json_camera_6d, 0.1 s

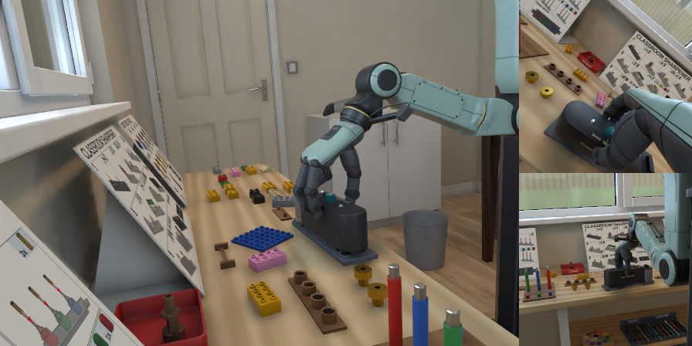R 143 64 798, 9 97 21, -95 14 -28, 52, tips 19 20 148, 31 91 150, 8 91 150, -14 52 67. Base. Camera 325, -9 -97 -21
{"arm": {"position": [0.143, 0.064, 0.798], "rotation": [0.300, 0.171, -0.938, -0.950, 0.143, -0.278], "gripper": 0.052, "thumb": [0.019, 0.020, 0.148], "index": [0.031, 0.091, 0.150], "middle": [0.008, 0.091, 0.150], "ring": [-0.014, 0.052, 0.067]}, "base": [0.000, 0.000, 0.000]}

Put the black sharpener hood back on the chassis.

{"arm": {"position": [0.144, 0.068, 0.799], "rotation": [0.300, 0.172, -0.938, -0.950, 0.143, -0.278], "gripper": 0.037, "thumb": [0.020, 0.048, 0.142], "index": [0.029, 0.076, 0.147], "middle": [0.007, 0.077, 0.146], "ring": [-0.014, 0.052, 0.068]}, "base": [0.000, 0.000, 0.000]}
